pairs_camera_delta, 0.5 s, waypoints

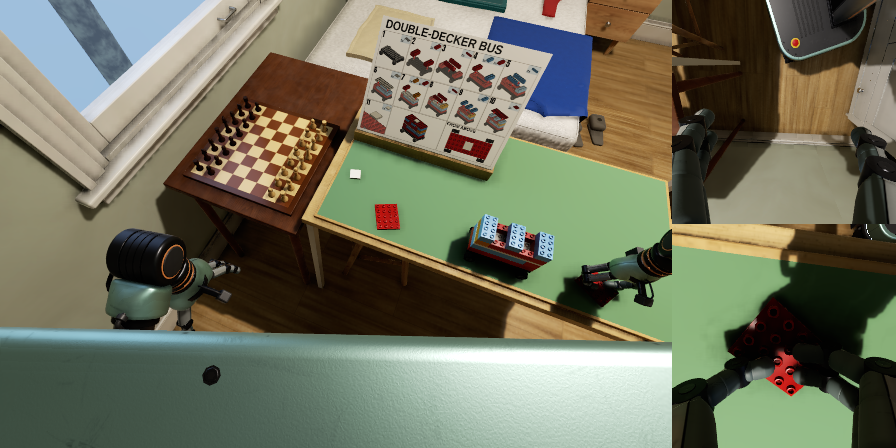R 656 151 764, 0 46 89, -97 -20 10, 15, tips 0 -17 129, 12 15 130, -12 15 131. L -253 153 619, 0 46 89, -38 82 -43, 126, tips 0 75 145, 12 -74 147, -12 -74 147. Base. Camera 771, 0 -46 -89

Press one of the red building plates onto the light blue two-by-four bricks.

R: position x=+0 y=-8 z=-16 grip=-15 thumb thumb_x=+0 thumb_y=+5 thumb_z=-2 index index_x=+0 index_y=-3 index_z=-1 middle middle_x=+0 middle_y=-3 middle_z=-1 | L: position x=+0 y=+0 z=+0 | base forward=+0 left=+0 turn_left=+0.0
